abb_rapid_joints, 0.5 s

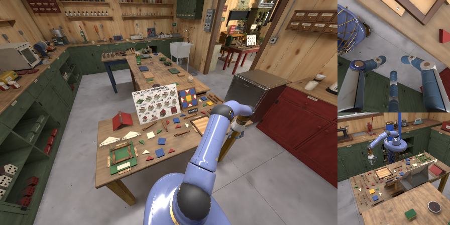R joints 51 63 -36 65 36 63 2, 276 -558 73, 0 0 -100, 1 -100 0, 39, tips 0 -28 146, 24 14 146, -24 14 146. Torso joints 594. Base. Head -26 42. Camera 14 114 786, 67 -32 -67, -43 -90 0
MoveAbsJ [50.5,62.7,-36.5,64.6,36.3,63.1,2.0], vmax, fine, tool0;
g_MoveTo 39.4;
Set_thumb [0.0,-28.1,146.4];
Set_index [24.0,14.0,146.2];
Set_middle [-23.6,13.6,146.5];
Set_torso [594.4];
Set_base [0.0,0.0,0.0];
Set_head [-25.8,41.9];

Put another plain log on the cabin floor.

MoveAbsJ [50.6,62.7,-36.5,64.6,36.3,63.1,2.0], vmax, fine, tool0;
g_MoveTo 39.8;
Set_index [24.1,14.6,145.8];
Set_middle [-23.9,13.7,146.5];
Set_base [77.7,-126.6,-1.1];
